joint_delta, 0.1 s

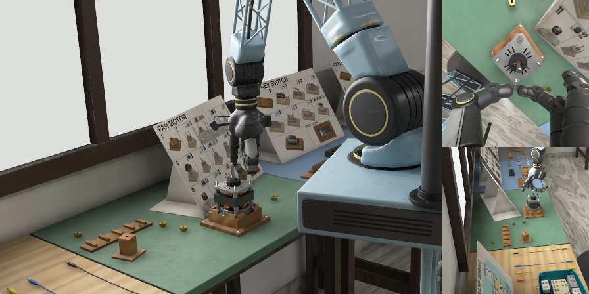R joints 24 30 -11 125 13 26 13, 489 -288 952, -1 1 -100, 52 -85 -1, 6, tips 0 -16 158, 30 100 174, 0 13 160, -30 101 174. Torso joints 579. Base. Camera -184 1257 1524, 42 -86 -29, -90 -42 -6

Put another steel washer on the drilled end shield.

R502503502502502492498494t500503499i500500500m500495498r500500500 B500500500
